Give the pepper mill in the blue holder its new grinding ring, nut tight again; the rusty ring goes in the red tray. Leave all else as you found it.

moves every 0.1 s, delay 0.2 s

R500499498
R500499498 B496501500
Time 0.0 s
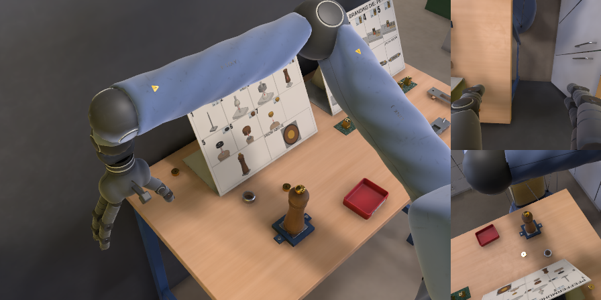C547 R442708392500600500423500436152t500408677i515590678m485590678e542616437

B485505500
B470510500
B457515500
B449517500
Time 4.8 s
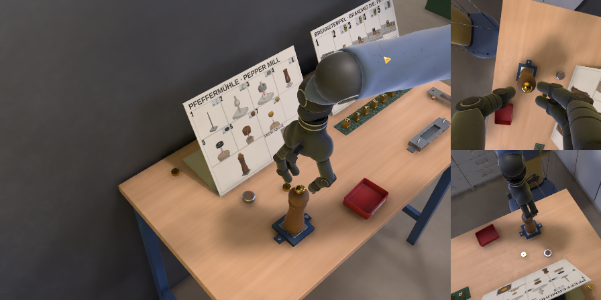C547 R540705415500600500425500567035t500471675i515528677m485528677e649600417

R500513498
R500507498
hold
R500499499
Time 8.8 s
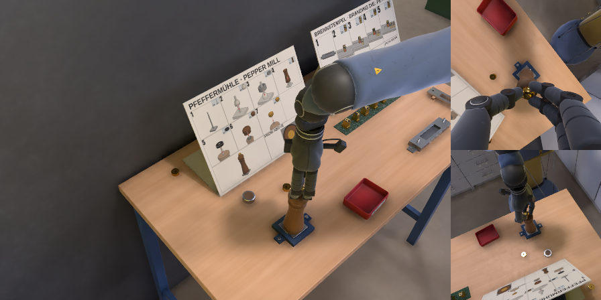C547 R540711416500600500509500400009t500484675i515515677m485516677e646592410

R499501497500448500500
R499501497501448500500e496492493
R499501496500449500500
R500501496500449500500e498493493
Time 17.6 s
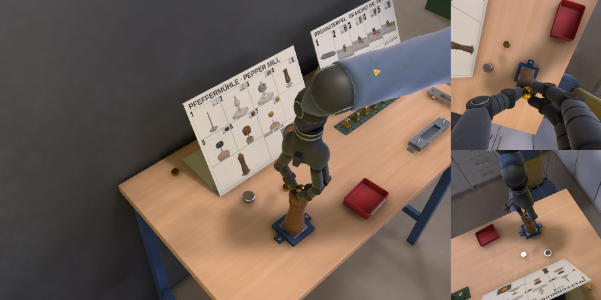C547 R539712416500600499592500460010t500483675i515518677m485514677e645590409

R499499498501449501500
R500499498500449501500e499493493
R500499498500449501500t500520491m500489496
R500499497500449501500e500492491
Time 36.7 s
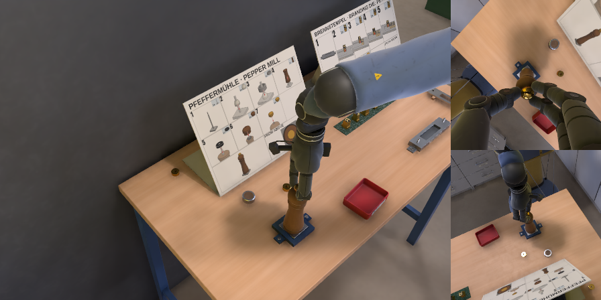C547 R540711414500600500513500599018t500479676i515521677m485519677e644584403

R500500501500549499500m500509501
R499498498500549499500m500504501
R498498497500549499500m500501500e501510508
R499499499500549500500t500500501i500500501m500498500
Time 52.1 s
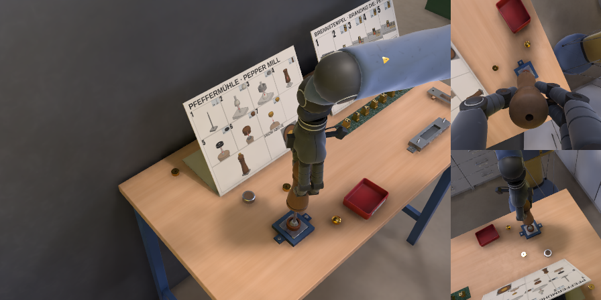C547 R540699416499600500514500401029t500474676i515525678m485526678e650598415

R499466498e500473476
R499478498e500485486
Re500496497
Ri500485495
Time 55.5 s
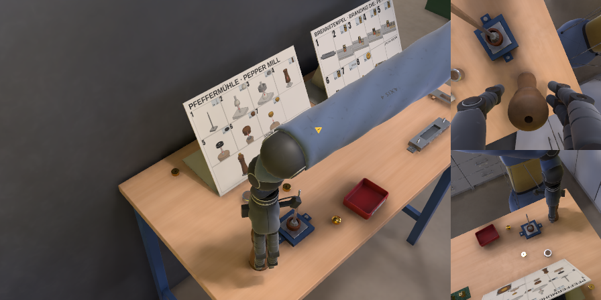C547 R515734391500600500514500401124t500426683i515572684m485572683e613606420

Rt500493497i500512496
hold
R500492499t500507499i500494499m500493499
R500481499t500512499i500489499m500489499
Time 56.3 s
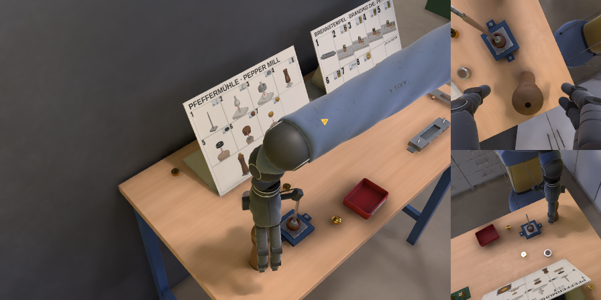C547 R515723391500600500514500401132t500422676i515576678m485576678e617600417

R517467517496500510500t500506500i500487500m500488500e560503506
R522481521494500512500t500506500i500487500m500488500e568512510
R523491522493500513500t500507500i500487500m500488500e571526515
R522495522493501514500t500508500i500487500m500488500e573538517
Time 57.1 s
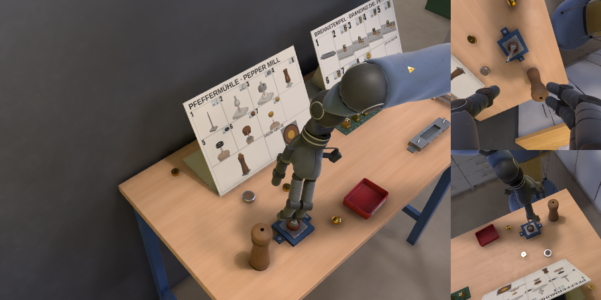C547 R531708407467593485516490402081t500441677i515544674m485546676e670616423

R519528518495500510500t500510497i500496493m500496493e546549506
R510540510t500512490i500498497m500497494e523537508
R502546502t500512485m500499497e505528510
R498549498t500512487i500500499m500500499e498523511
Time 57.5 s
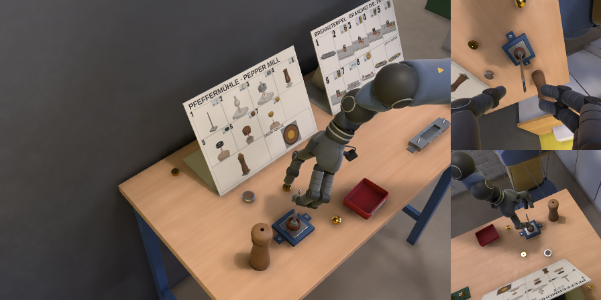C547 R538719415454586479517485403058t500454673i515534661m485535663e688634426

R500545498t500511497i500495498m500495497e498523510
R501536498t500499501i500499500m500499500e501527510
R501525498t500499497m500500499e503524508
R501512499t500503497i500497499m500496499
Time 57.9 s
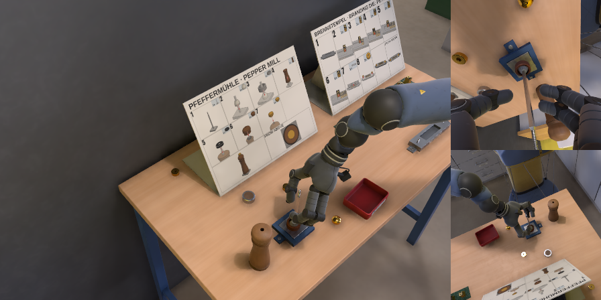C547 R538738415454586479517485403042t500467663i515531659m485532659e686644431

Rt500498498i500502500m500501500
R499498498t500499499
Rt500499499i500503501
hold
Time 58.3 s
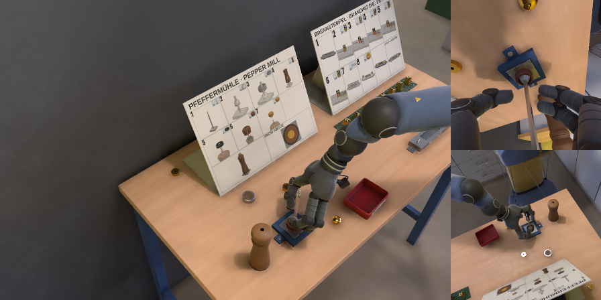C547 R538742415454586479517486403044t500465660i515532659m485532659e686646432

R500499499
R500505499
R499513499
R498517499
R499515499
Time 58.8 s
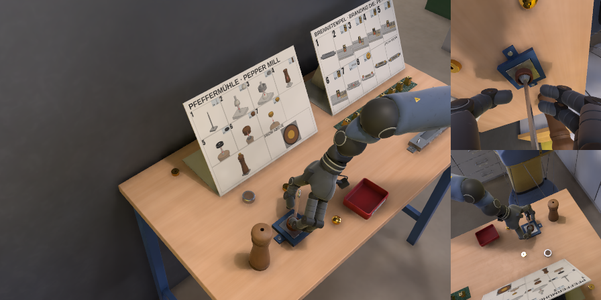C547 R538744415454586479517485403045t500466659i515533660m485533660e685648432

R500512498
R500509498
R500505499e504511502
R500501499e504508501
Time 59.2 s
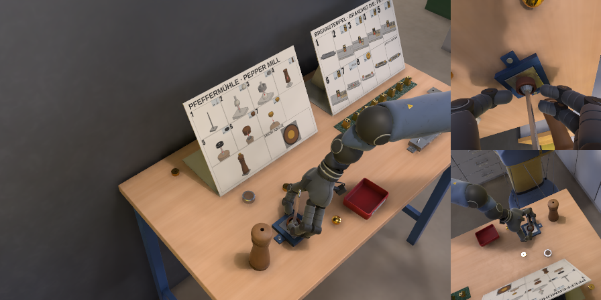C547 R538750415454587479517485403045t500466659i515533660m485533660e684650434

hold
hold
Rt500504499i500498500m500498500
R500499499500499500500t500507499i500489500m500490500
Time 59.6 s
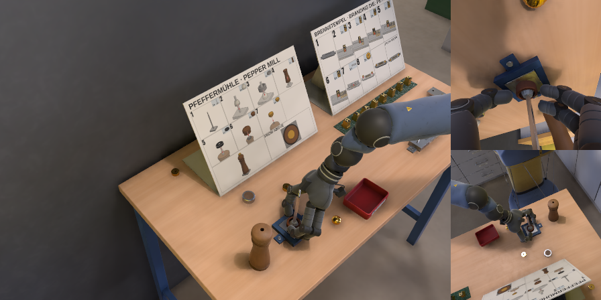C547 R538751415454586479517486403045t500466659i515533660m485533660e684652434

Rt500506500i500489500m500489501
Rt500504500i500495500m500495500
R500499499t500499500i500501500m500496500
R500501499t500500499i500497499m500500499
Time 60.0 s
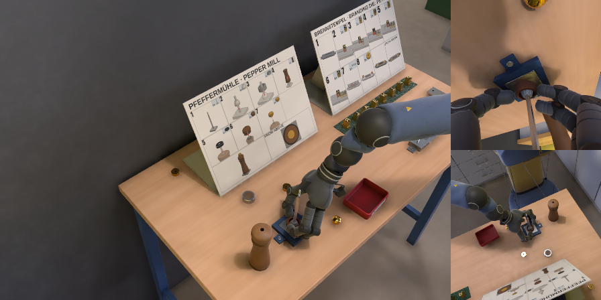C547 R538751415454586479518485403031t500472659i515526661m485524660e684652434

R500503499t500503498i500494498m500497499
R500503499
Rt500504498i500494498m500497498
Rt500504498
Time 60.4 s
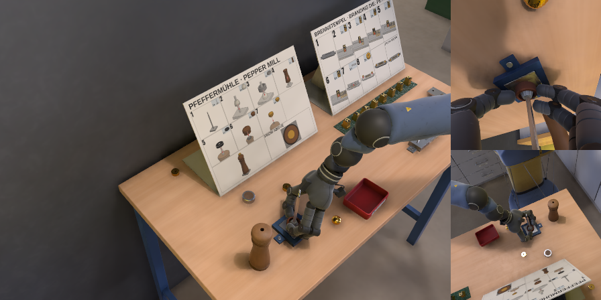C547 R538752415454586479518485403030t500472658i515526660m485522659e684652434

R500497499t500505498i500493498m500498499
R500491499
R500484499t500506498i500492498m500498500
R500478498t500503499i500493499m500500501
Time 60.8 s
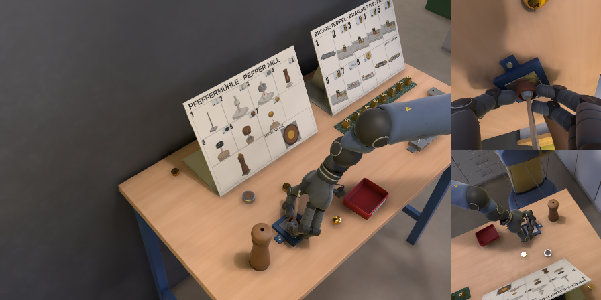C547 R538751415455586478518485403027t500473657i515526660m485520658e684652434

R500469498t500502500i500494499m500501501e506490495
R499459498e506484493
R499453499t500504499i500494498e506484493
R500452499t500505498i500493498m500499500e506485493
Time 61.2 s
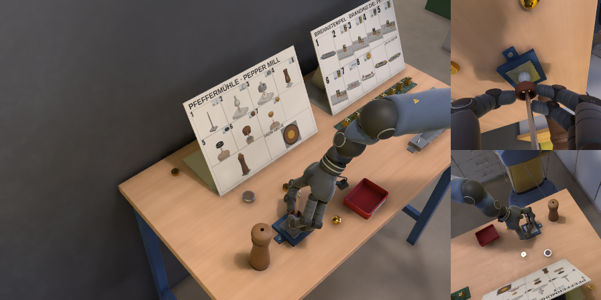C547 R538739415454586479518486403028t500472658i515525661m485520659e686647432

R500453499t500506498e505485493
R499453499t500506497i500492497m500498499e504485493
R501454499t500507497i500491496m500498499e504485492
R505456501500500500500m500498499e508488491
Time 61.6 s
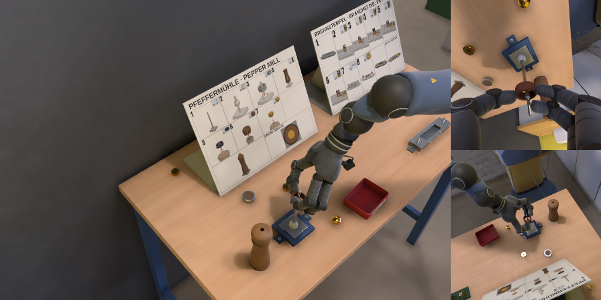C547 R538719415454586479518486403027t500473658i515525661m485519658e688640429

R522471508500501500500t500508496i500489496m500497499e524503490
R540487516500503500500t500508497e539517487
R551500521500505500500e547528485
R552505521500506500500e546533484
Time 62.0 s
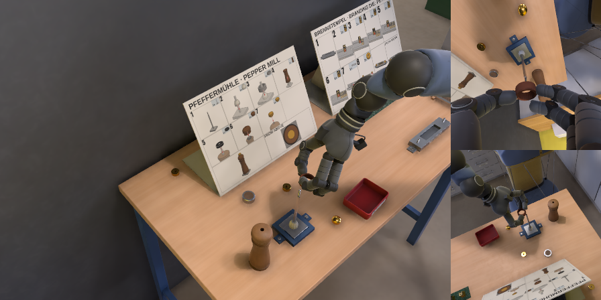C547 R547707419453586480516486402025t500473658i515525661m485516657e697640424

R549510519500506499500e542533484
R548513519500507499500
R547519518500507499500t500506497i500490497m500501501
R546524518500507499500
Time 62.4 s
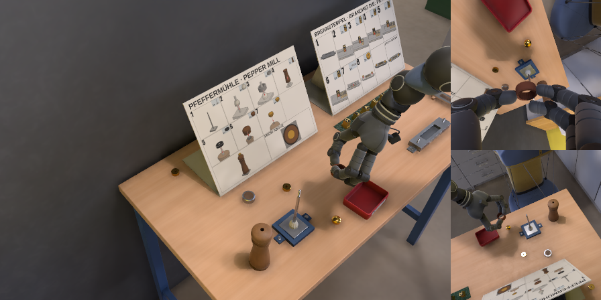C547 R568711429451586484507486401025t500473659i515526661m485516657e716654417

R542530517500507498500t500506498i500491497
R537536515501507498500
R529542511501506499500t500505498m500501501
R521544507501505499500
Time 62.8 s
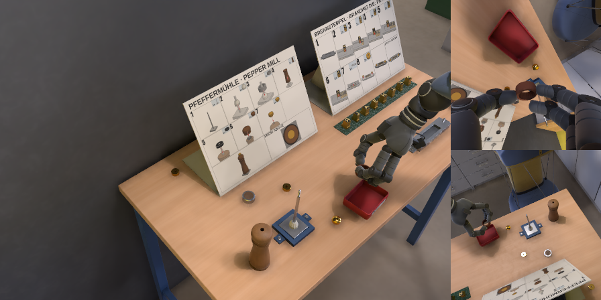C547 R586723436450586489497485401025t500473659i515526661m485516658e729672410

R512538504t500504498i500492497
R505526501500502499500m500501500
R501513499
Rm500501500
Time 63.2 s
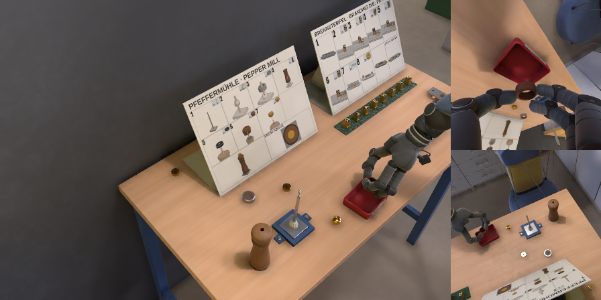C547 R592739439450586491492485401026t500473659i515526661m485517659e734681406

Rt500503499i500493498m500502501
Rt500504498i500492497m500501500
R500500499t500505498i500491497m500499500
R498506500
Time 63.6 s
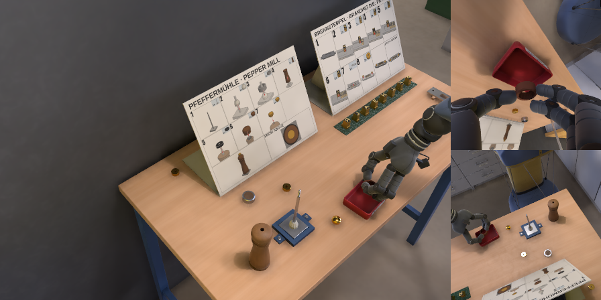C547 R592740439450586491491485401027t500473659i515525661m485519659e735682405

R496513500t500506497m500498499
R497516500
R499514499501501500500t500506498
R500510499
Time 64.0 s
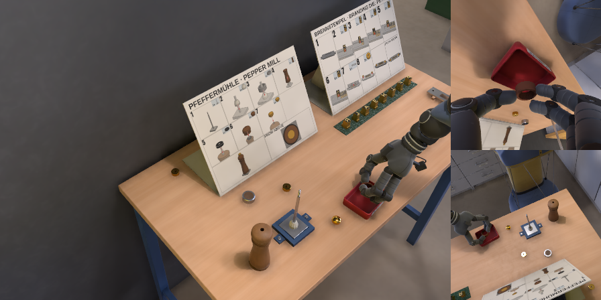C547 R591746440450586491492485401026t500473659i515525661m485517658e734682406

R500507498
R500503499
hold
Rt500505498m500501501
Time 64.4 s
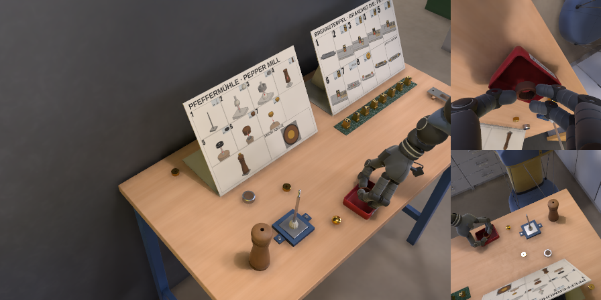C547 R591749440450586492491486401025t500473659i515525661m485517658e735683406

Rt500504498
Rt500503498i500494497m500501500
R500498498500499500500t500501499i500498499m500500499
R500497498500498500500t500499500i500501500
Rt500498500i500502500m500502500
Rt500497500i500503500m500504500
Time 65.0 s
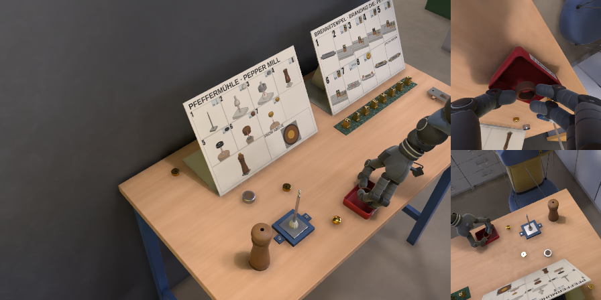C547 R591749439450586492492486401027t500473659i515526661m485517658e734683406

Rt500496500i500504500m500505500
R499497499t500494500i500506499m500512501
R499491499t500496500i500504499m500511502
R499482499m500509502
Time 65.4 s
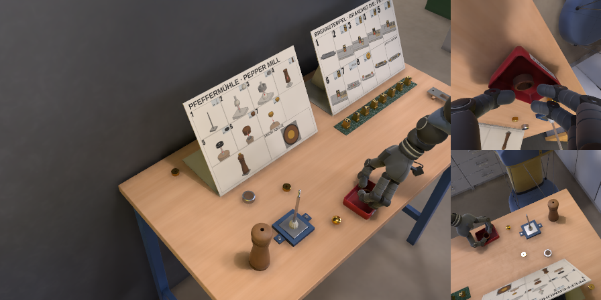C547 R591749439450586491492486401034t500469659i515530662m485521658e734683406

R497469499500501500500
R493459499500503500500
R482455499500505500500m500501500
R470456499500506500500
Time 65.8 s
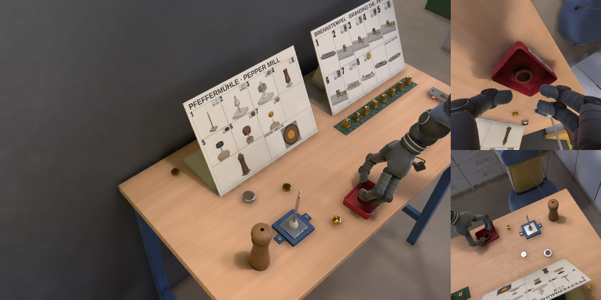C547 R590740440450586492491486401044t500466659i515533661m485532660e733680407

R459462499500507500500
R453470500500508500500e467462521
R449477500500508500500e464461521
R447482500500509500500e461464521
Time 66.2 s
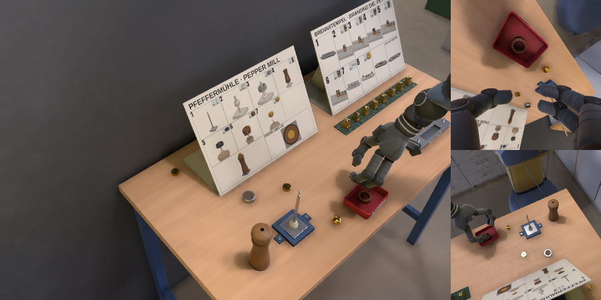C547 R577723440450586497482486403044t500466659i515533661m485532660e721665416

R445490500500510501500e458469520
R444495500500510501500
R445499500501510501500
R445503500501510501500
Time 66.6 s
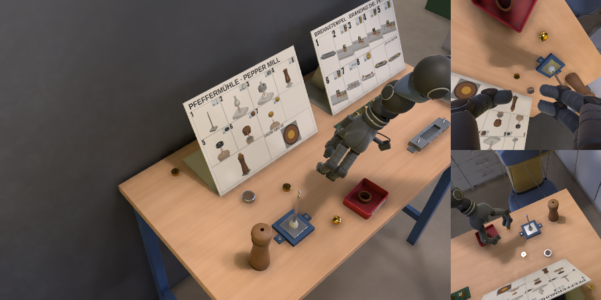C547 R554718441450587503469485406044t500466659i515533661m485532660e701649425

R445509500501510501500
R446514500501510501500e447486516
R449521500500509501500e449490514
R454527500500508501500
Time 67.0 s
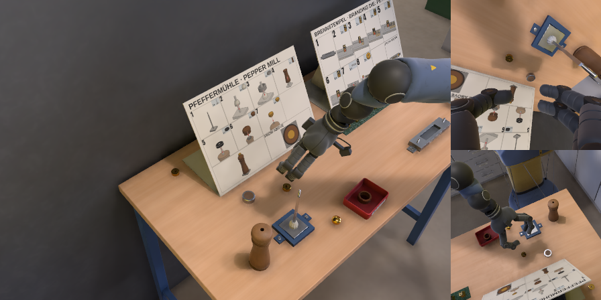C547 R530720441452587510456486412044t500466659i515533661m485532660e677640433

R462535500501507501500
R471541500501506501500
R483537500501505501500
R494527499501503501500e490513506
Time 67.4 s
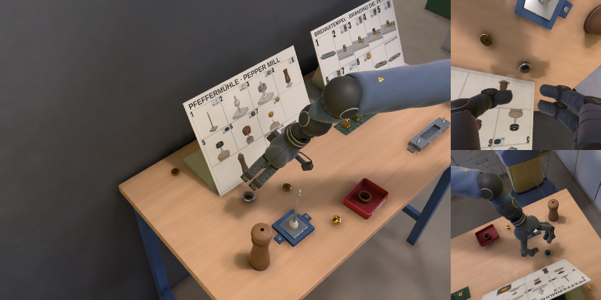C547 R512733442453587516446486417044t500466659i515533661m485532660e657641438

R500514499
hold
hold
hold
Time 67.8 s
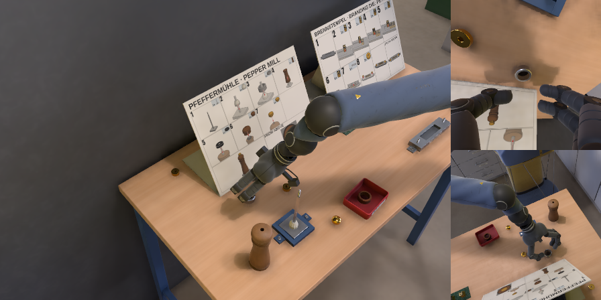C547 R509743442453586518443486419044t500466659i515533661m485532660e654644440

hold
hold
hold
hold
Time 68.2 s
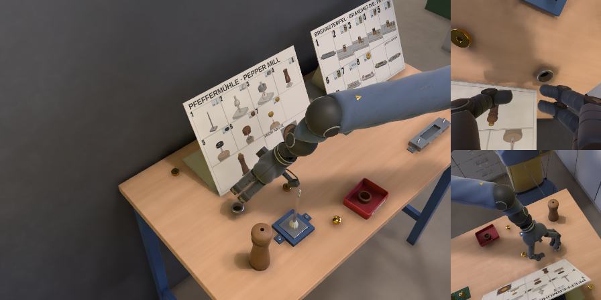C547 R509743442453586518443486419044t500466659i515533661m485532660e654644440

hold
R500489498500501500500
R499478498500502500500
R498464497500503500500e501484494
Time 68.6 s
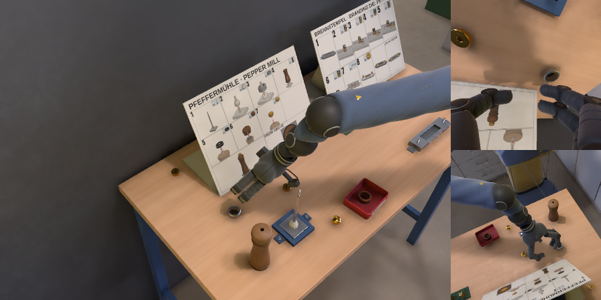C547 R509743442453586518443486419044t500466659i515533661m485532660e655644439

R498456496500504500500e499478492
R496450494500505500500e495474490
R493450491500506499500
R486456485500506499500
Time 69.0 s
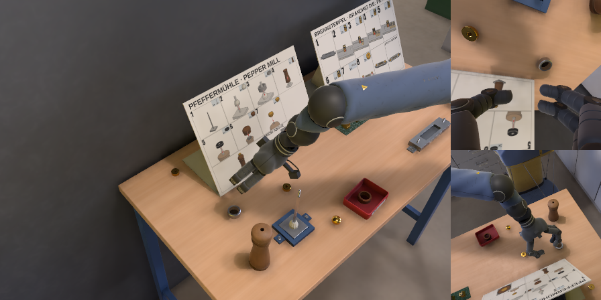C547 R508728441453586520439485422044t500466659i515533661m485532660e654634436

R481469479500507500500
R481500479500507500500e470489498
R485531482500507499500e469503504
R489547488501506500500e472516509
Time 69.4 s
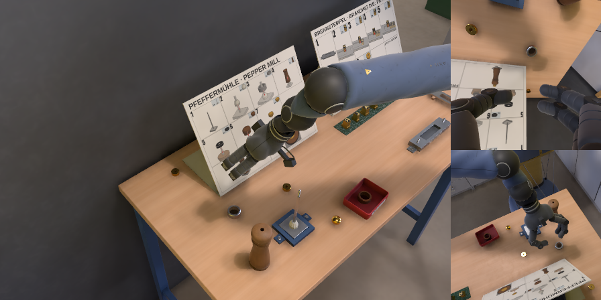C547 R502712435455586524432485428044t500466659i515533661m485532660e645625433

R493550492501506500500e478521510
R497545494500505500500e483522510
R499540495500503500500e487521509
R500527497500502501500e492516506
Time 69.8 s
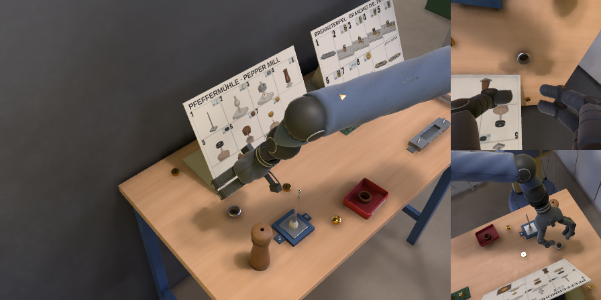C547 R498732431459587528426486435044t500466659i515533661m485532660e633632437

R500516498
R500506498
R500501499
hold
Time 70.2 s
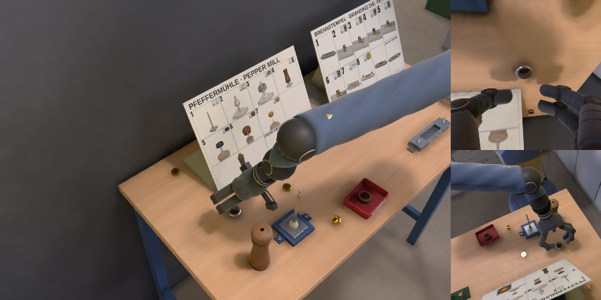C547 R498743430459586529424485437045t500466659i515533661m485532660e631636438

hold
R500507498m500501500
R499516498
R499521498
R500520498
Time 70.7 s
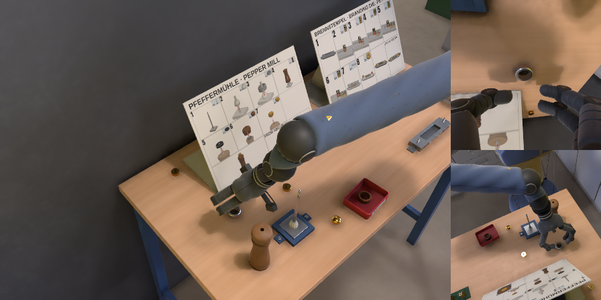C547 R498745430459586529424485436045t500466659i515533661m485533660e630638439

R500516498
R500512498e497507502
R500508498
R500506498
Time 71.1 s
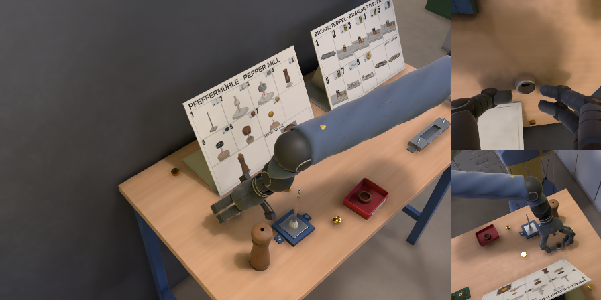C547 R498754430459586529424485437045t500466659i515533661m485533660e628642440

hold
R500503499t500499500
hold
Rt500498501i500501500
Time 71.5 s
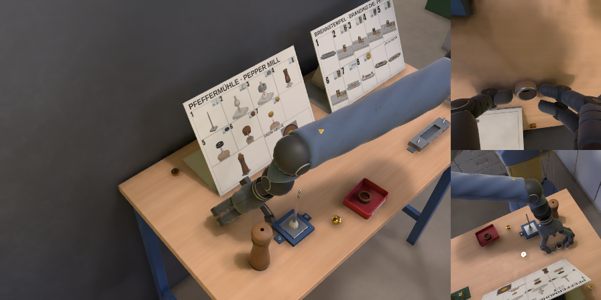C547 R498756430459586529424486436044t500466657i515533660m485533660e628643441

R500502498t500504501i500496500m500496500
R501501498t500511501i500489500m500488500
R502500497500499500500t500503500i500497499m500498499
Rt500505498i500495498m500497498
Rt500505497i500495498m500497498
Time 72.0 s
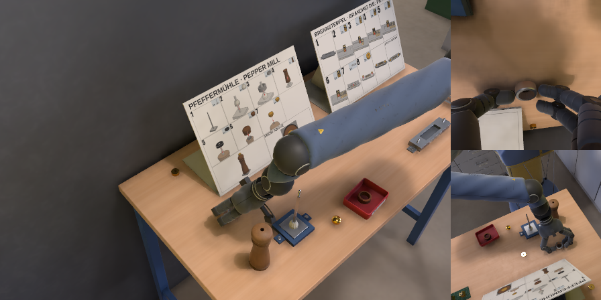C547 R498756430459586529424485436032t500473658i515528660m485526660e628643441

hold
Rt500505499i500494499m500496499
Rt500505499i500493499m500497499
Rt500506499
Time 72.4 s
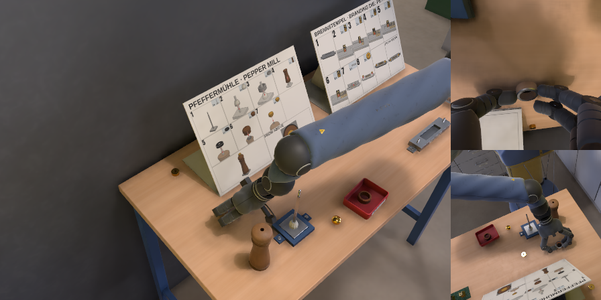C547 R498756430459586529425485436029t500474657i515528659m485523658e629643441

Rt500506498i500492499m500498500
R500498499i500491498m500498500
R500494499t500506498m500498500
R500488499501499500500
R500478499501497500500t500504498i500492498m500501501
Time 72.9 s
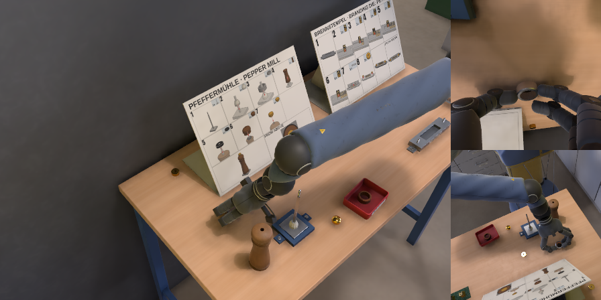C547 R498755430459586529425485436027t500475658i515528660m485521658e629643441

R500468499500495500500t500502499i500494499m500503502
R502458498500491500500t500503499m500502501e524485495
R504450498500487500500i500493497e531483493
R507447497500483500500t500505498i500492497m500499499e537486493
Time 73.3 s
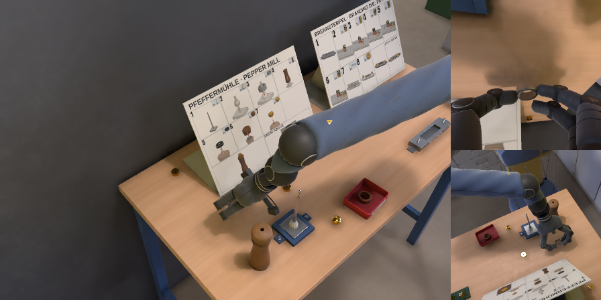C547 R499743430456586526430486430028t500474658i515528661m485522659e635638439

R510447496500481500500t500506497m500498499e538490493
R513448495499480500500t500507497i500491497e539492493
R517450494499479500500m500498500e539494492
R521452492500478500500t500507497e539497492
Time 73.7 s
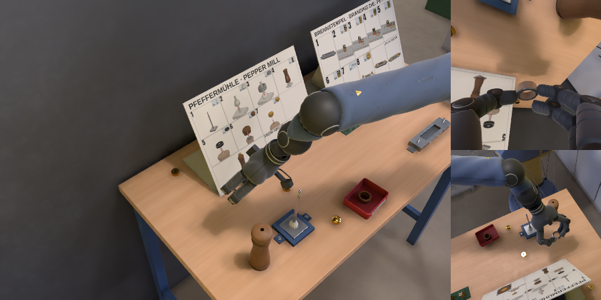C547 R503722428451586514451486414027t500475658i515527660m485521658e650631435

R526456490500478499500t500508497i500490497m500498500e538497491
R532461488499478499500e539500491
R537466486499479500500e541505491
R542477484499480500500e542509491
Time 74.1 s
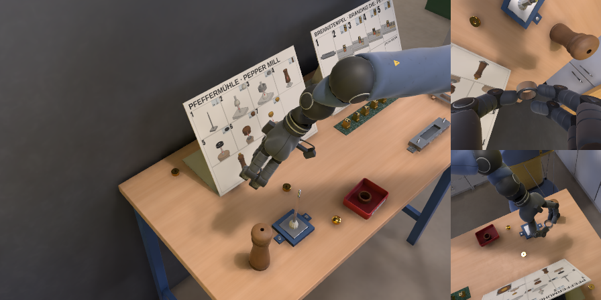C547 R514704424449586498480486403025t500475659i515528661m485519658e667629431

R545491482500481499500e541514492
R542508483500483499500e536520495
R535521486499485499500e530523498
R522526491499489499500e519519500
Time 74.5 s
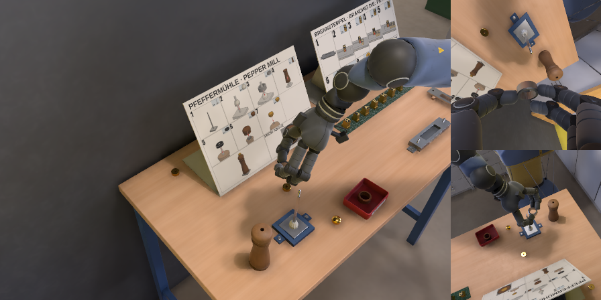C547 R532699418451586486506487401025t500476659i515528661m485518658e684634428

R510523494499493499500
R503513497i500489496
R501504498
hold
